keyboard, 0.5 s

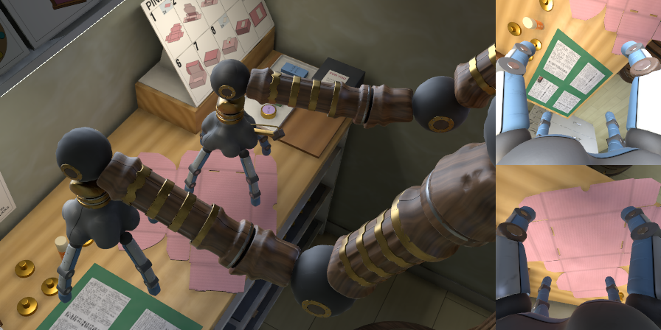R -6 1082 894, 0 100 0, -82 0 -57, 195, tips 0 -110 179, 109 0 179, 0 109 179, -109 0 179. L -221 958 579, 0 100 0, 63 0 78, 195, tips 0 110 179, 110 0 179, 0 -110 179, -110 0 179. Base. Camera 1983, 3 77 64, 100 -4 0

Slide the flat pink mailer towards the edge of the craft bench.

B 55 -19 7.0
